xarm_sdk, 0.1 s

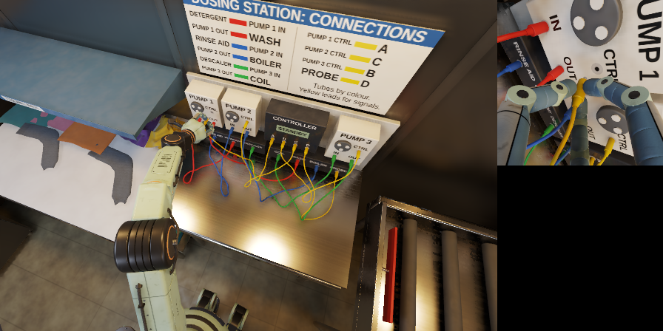R 699 273 1157, 86 9 -50, 42 -68 60, 9, tips 0 -13 145, 11 6 145, -11 6 146. Base. Camera 199 -141 1909, 44 20 -88, 38 -93 -2
arm.set_servo_cartesian([699.3, 272.7, 1157.4, 129.6, -38.8, 68.5])
arm.set_gripper_position(56)
arm.move_thumb(0.0, -12.8, 145.2)
arm.move_index(11.1, 5.9, 145.3)
arm.move_middle(-11.4, 5.7, 145.6)
base.move(0.0, 0.0, 0.0)

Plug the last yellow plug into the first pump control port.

arm.set_servo_cartesian([709.5, 275.0, 1154.4, 132.8, -42.6, 60.4])
arm.set_gripper_position(0)
arm.move_thumb(0.0, -8.8, 143.2)
arm.move_index(9.9, 4.4, 144.8)
arm.move_middle(-6.4, 0.8, 142.6)
